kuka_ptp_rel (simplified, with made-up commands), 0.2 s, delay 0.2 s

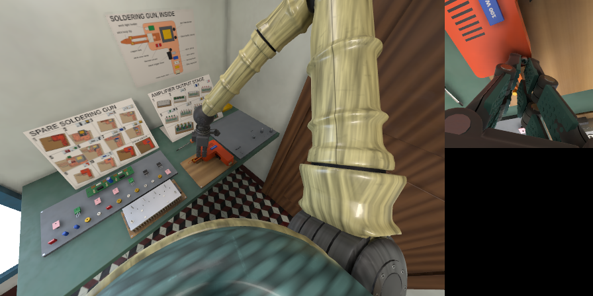R joints 136 26 22 123 -61 -29 -13, 625 -165 873, 5 14 -99, -93 37 0, 8. Torso joints 606. Base. Head -27 47. Camera 122 -36 1454, 61 -30 -73, -45 -89 0

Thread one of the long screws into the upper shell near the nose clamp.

PTP_REL {A1 1.70, A2 -7.65, A3 -4.56, A4 0.22, A5 9.17, A6 4.91, A7 17.48}
GRIP(6.2)
